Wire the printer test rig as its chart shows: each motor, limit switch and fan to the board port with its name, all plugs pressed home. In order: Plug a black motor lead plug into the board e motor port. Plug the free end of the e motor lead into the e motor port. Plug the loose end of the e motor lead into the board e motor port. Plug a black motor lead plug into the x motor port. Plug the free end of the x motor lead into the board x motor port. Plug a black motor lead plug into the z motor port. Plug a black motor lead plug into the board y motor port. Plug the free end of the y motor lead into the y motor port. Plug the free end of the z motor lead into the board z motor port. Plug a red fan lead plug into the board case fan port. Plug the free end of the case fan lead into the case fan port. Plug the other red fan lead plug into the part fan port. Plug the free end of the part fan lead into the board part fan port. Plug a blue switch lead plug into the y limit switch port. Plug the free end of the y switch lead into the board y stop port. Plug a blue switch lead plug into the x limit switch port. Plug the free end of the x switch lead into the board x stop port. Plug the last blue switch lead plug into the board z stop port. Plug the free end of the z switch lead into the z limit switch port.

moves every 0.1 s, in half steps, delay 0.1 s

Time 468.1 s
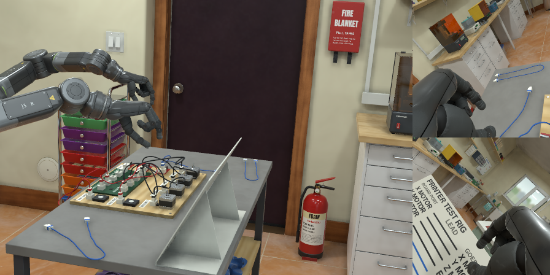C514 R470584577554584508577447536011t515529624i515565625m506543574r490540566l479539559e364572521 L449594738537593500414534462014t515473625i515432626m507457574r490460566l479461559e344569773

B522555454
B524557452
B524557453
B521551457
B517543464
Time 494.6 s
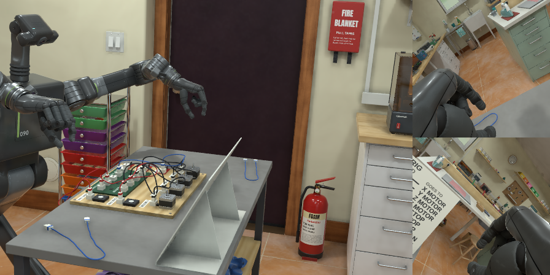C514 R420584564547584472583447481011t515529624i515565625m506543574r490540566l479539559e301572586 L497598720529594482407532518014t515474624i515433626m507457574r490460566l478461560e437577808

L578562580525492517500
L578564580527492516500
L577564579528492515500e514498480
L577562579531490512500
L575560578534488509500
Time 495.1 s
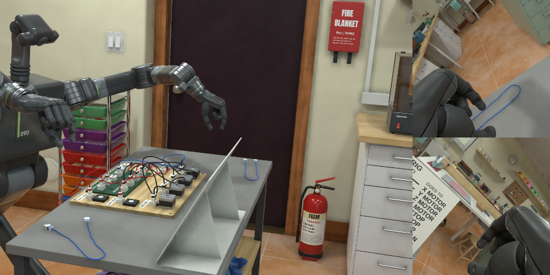C514 R421584564547584472583447481011t515529624i515565625m506543574r490540566l479539559e301572586 L513611738517599501403516518014t515474624i515433626m507457574r490460566l478461560e439579807

L575562578538488505500
L574562576542490504500
L570560572548492501500
L564560563554492498500
L560560556559492498500
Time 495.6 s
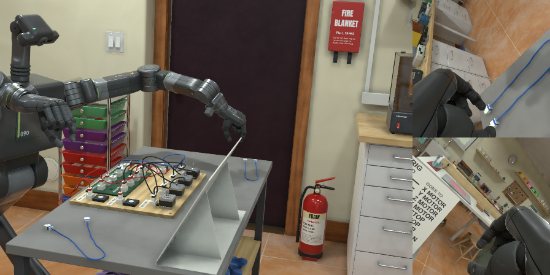C514 R421584564547584472583447481011t515529624i515565625m506543574r490540566l479539559e301572586 L534629761507592538401503511014t515474624i515433626m507457574r490460566l478461560e446580796

L546558542559492498500
L532554527554494498500
L517542512538496496500
L506528503524498496500
L500514500
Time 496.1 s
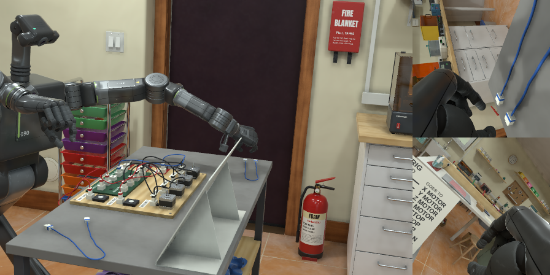C514 R421584564547584472583447481011t515529624i515565625m506543574r490540566l479539559e301572586 L545643772504566575400499506014t515474624i515433626m507457574r490460566l478461560e454587777

hold
hold
L497498500
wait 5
L497496503
hold
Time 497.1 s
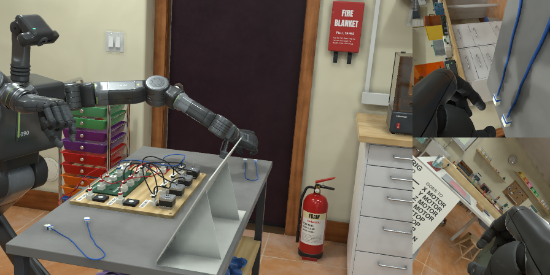C514 R421584564547584472583447481011t515529624i515565625m506543574r490540566l479539559e301572586 L545645772505562578400500506014t515474624i515433626m507457574r490460566l478461560e454588774

hold
L500498500
hold
L500504506
L498516516
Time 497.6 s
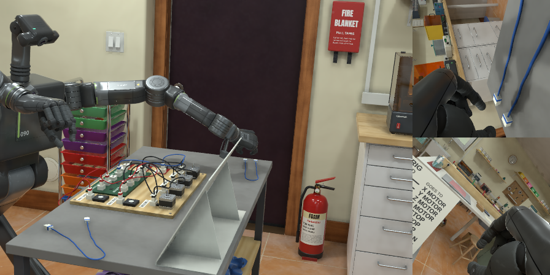C514 R421584564547584472583447481011t515529624i515565625m506543574r490540566l479539559e301572586 L545645772505562578400500506014t515474624i515433626m507457574r490460566l478461560e454588775

L498528524501500501500
L498536527
L500534523
L498526513501500499500
L499512504
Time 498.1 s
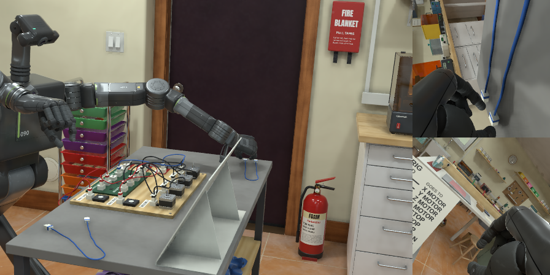C514 R421584564547584472583447481011t515529624i515565625m506543574r490540566l479539559e301572586 L545652777504562579400500505014t515474624i515433626m507457574r490460566l478461560e454592776

L499504501
hold
hold
L499500501t500496500i500506500
hold
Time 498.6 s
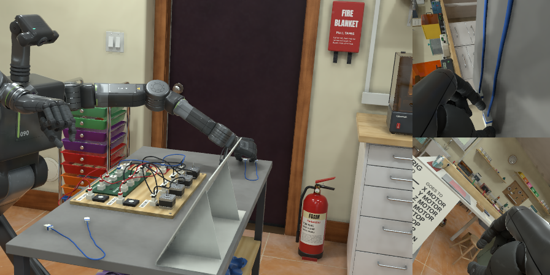C514 R420584564547584472583447481011t515529624i515565625m506543574r490540566l479539559e301572586 L545654777504561579400500505014t515474624i515433626m507457574r490460566l478461560e454593775

Li501506500
Lt500496500i501508499
Li501508499
Lt500497500i501508499
L499494501t500496500i501507499
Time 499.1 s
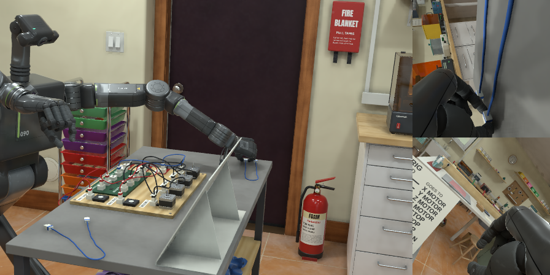C514 R421584564547584472583447481011t515529624i515565625m506543574r490540566l479539559e301572586 L545654777505561579400500506005t515468624i515440626m507456574r490460566l478461560e454593775

L499480501t501499500i501504499
L499454501t501494499i501507498m500500499r500500499l501500499
L499426501t501494498i501505498m500500497r500500497l501500497
L499408501
L497400503m500500497r500500497
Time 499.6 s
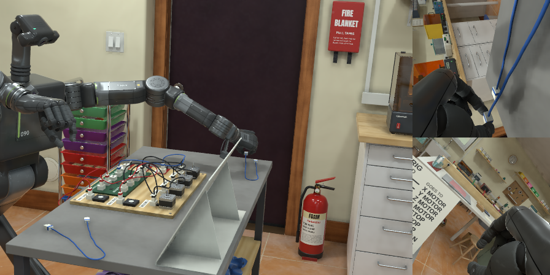C514 R421584564547584472583447481011t515529624i515565625m506543574r490540566l479539559e301572586 L546646777505561579400500506004t515468625i516442626m507456573r490460565l479461559e454589777

L497400500m500500497r500499497l500500498
L497402500i500506499m500500497
L497402500
L497400500l500499499
L497410500
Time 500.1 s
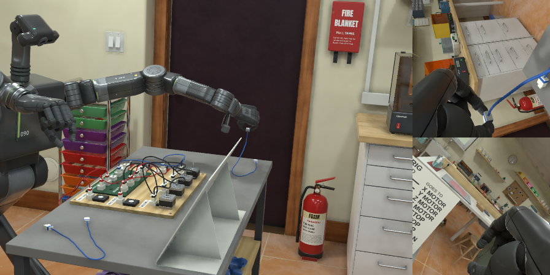C514 R421584564547584472583447481011t515529624i515565625m506543574r490540566l479539559e301572586 L545619778505561579400500506004t515468624i516442626m507456568r490459561l479461556e452579780

L497430500
L499454501
L500478500
hold
hold
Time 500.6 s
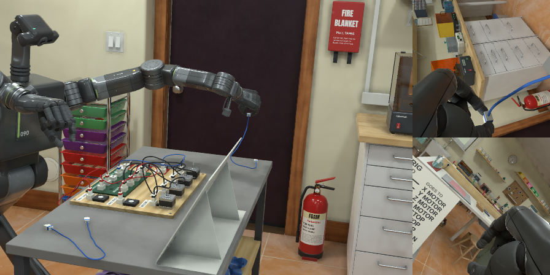C514 R421584564547584472583447481011t515529624i515565625m506543574r490540566l479539559e301572586 L545606777504561579400500505004t515468624i516442626m507456568r490459561l479460555e450573779

hold
hold
hold
hold
hold
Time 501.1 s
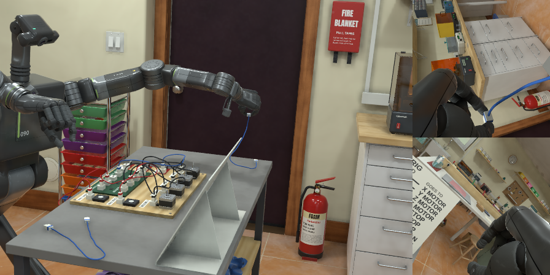C514 R421584564547584472583447481011t515529624i515565625m506543574r490540566l479539559e301572586 L545606777504561579400500505004t515468624i516442626m507456568r490459561l479460555e451573779

hold
hold
hold
hold
hold
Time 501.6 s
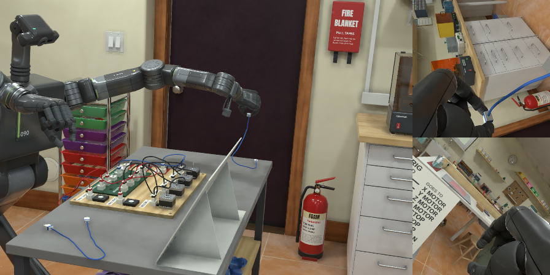C514 R421584564547584472583447481011t515529624i515565625m506543574r490540566l479539559e301572586 L545606777504561579400500505004t515468624i516442626m507456568r490459561l479460555e451573779

hold
B499495503
B498485510
B496472518
B495461525
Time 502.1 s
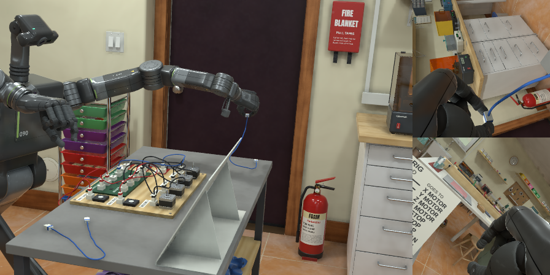C514 R422584564547584472583447483011t515529624i515565625m506543574r490540566l479539559e301572584 L543607779503561579400500504004t515468624i516442626m507456568r490459561l479460555e448573778

B494451530
B494443535
B493437539
B493436541
B493436541
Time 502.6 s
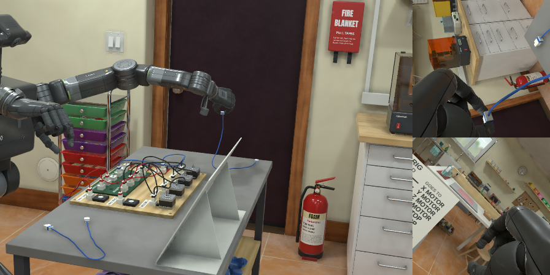C514 R422584550550584479584447492011t515529624i515565625m506543574r490540566l479539559e300572559 L517606779493561579400500492004t515468624i516442626m507456568r490459561l479460555e425573769

B493436541
B494441538
B494448533
B495457527
B496467521
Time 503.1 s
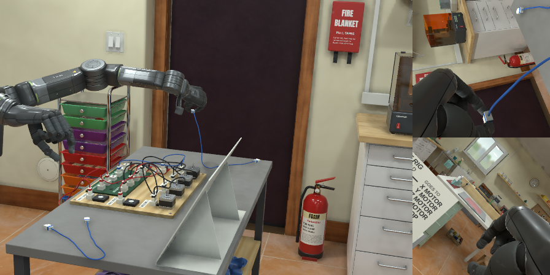C514 R426584538553584486585447504011t515529624i515565625m506543574r490540566l479539559e305572530 L489606777483561578402500478004t515468624i516442626m507456568r490459561l479460555e399573755

B497478514
B498490507
hold
hold
hold
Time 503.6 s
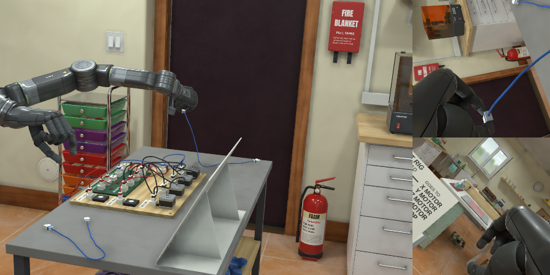C514 R428584536553584487585447507011t515529624i515565625m506543574r490540566l479539559e307572520 L482607777480561577403500475004t515468624i516442626m507456568r490459561l479460555e391573750

hold
hold
hold
hold
Lt499495499i501506498
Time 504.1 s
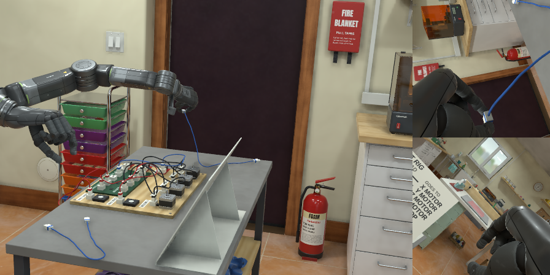C514 R428584536553584488585447507011t515529624i515565625m506543574r490540566l479539559e307572520 L482606777480561577403500475004t515468624i516442626m507456568r490459561l479460555e391573750

hold
hold
hold
hold
L496496499499500499500
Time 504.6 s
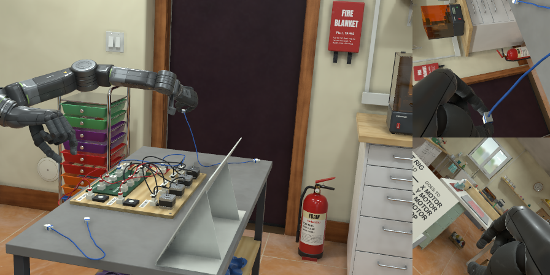C514 R428584536553584487585447507011t515529624i515565625m506543574r490540566l479539559e307572520 L482606777480561577403500475004t514468624i516442626m507456568r490459561l479460555e391573750

L483494486492498494500
L467492468485498487500
L441488445473496478500t502494499
L421486427465492473500
L409486418459486470500t502492498i501507498m500500499r500499499l500500499
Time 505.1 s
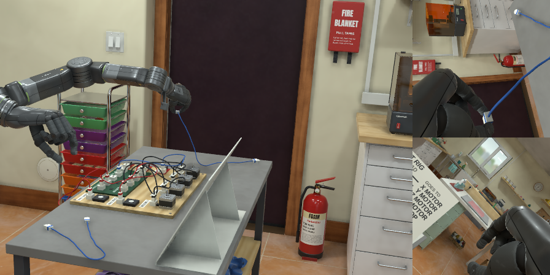C514 R428584536553584488585447507011t515529624i515565625m506543574r490540566l479539559e307572520 L474606769486573567404507473004t514468624i516442626m507456568r490459561l479460555e385572757

L411488417460482467500t501491498i501508498m500500498r499499498
L412488418460478467500t501490497i502509497m500500497l500499498
L414490419460472467500i502510496m500500497r500499497l500499498
L415490421461466465500t501489497i502511496
L419492425460460464500m500499498r500499498l500499498
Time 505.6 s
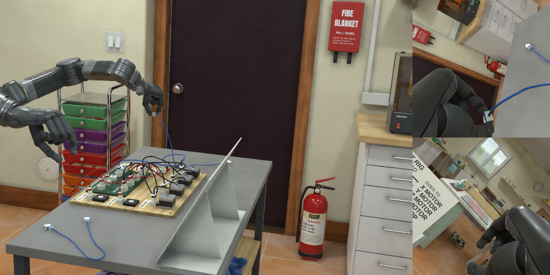C514 R428584536553584488585447507011t515529624i515565625m506543574r490540566l479539559e307572520 L453604747503593537416522451003t515468624i516442626m507456565r490458558l478459553e373573770

L428494434460454464500m500499498r500499498
L434496441460450464500t501490497e500492497
L446500452460448464500
L454504461457448458500e499494499
L464514471453454454500e489504508
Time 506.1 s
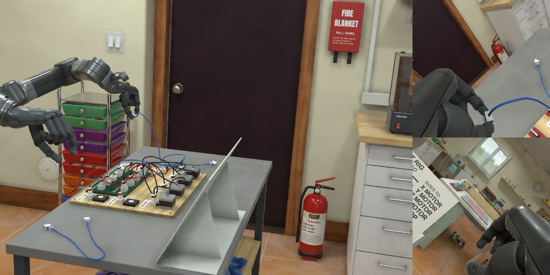C514 R428584536553584488585447507011t515529624i515565625m506543574r490540566l479539559e307572520 L437603731526596509451522416004t515467624i516442626m507455563r490457556l478458551e371574771

L475526480451462453500
L493552487454472455500
L511578492461480460500t501493498i501508498
L533602493478490474500t501495499i501505499m500500501r500501501l501501501
L547614497490498490500i501506498m500501503r500501502l501501502
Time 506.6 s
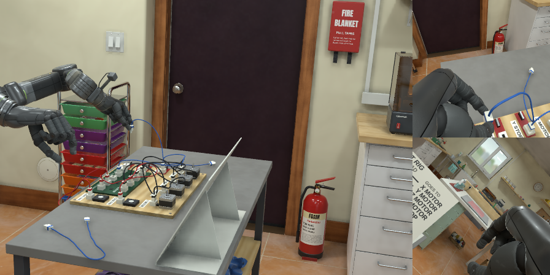C514 R427584536553584488585447507011t515529624i515565625m506543574r490540566l479539559e307572520 L436615726561578487480499402004t515468624i516442626m507455563r490457556l478458551e367580775

L551612498t501493498i501507497
L544596502t501492498i501508497
L533570502t501490497i501509497m500499499
L520542503t501490497i501510497m500499498r499499499l500500499
L508518500t501489497i501511497
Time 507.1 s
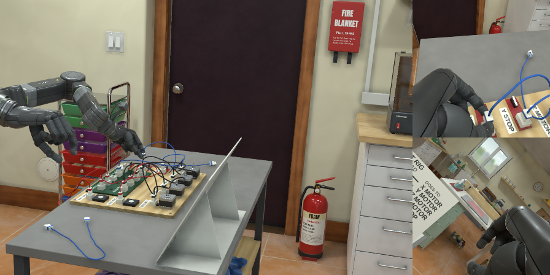C514 R428584536553584487585447507011t515529624i515565625m506543574r490540566l479539559e307572520 L447639725562577486480498402004t515467624i516442626m507456565r490458558l479459553e373587773

Lt501493498i501508498
Lt501495499i501506499
Li501506498m500501502r500501501l501500501
Lm500501503r500501502
Ll501501502
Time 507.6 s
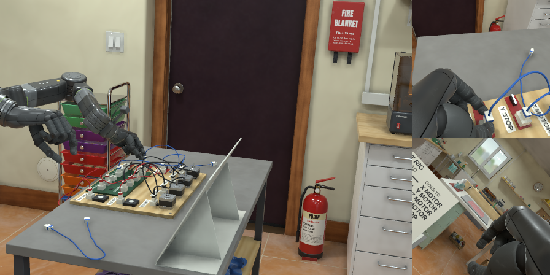C514 R428584536553584488585447507011t515529624i515565625m506543574r490540566l479539559e307572520 L448641725562577486480498402004t515468624i516442626m507456565r490458558l478459552e374588772

hold
hold
hold
hold
hold
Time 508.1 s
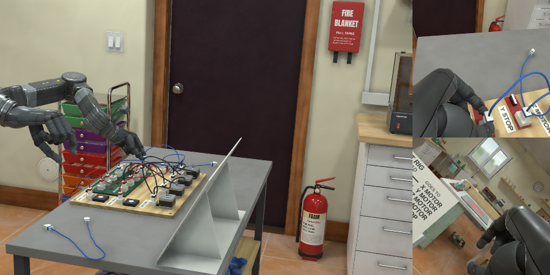C514 R428584536553584488585447507011t515529624i515565625m506543574r490540566l479539559e307572520 L448641725562577486480498402004t515468624i516442626m507456567r490458559l479460554e374588772

hold
hold
hold
Li501505499m500500501r500500501
hold
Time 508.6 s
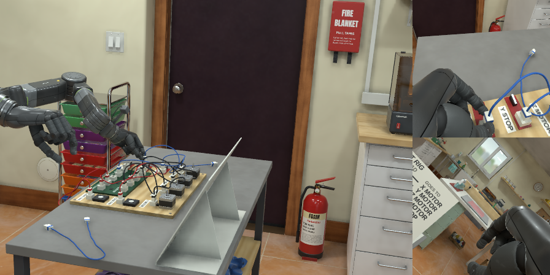C514 R428584536553584488585447507011t515529624i515565625m506543574r490540566l479539559e307572520 L448641725562577486480498402004t515468624i516442626m507456567r490458559l479460554e374588772

hold
hold
hold
hold
hold
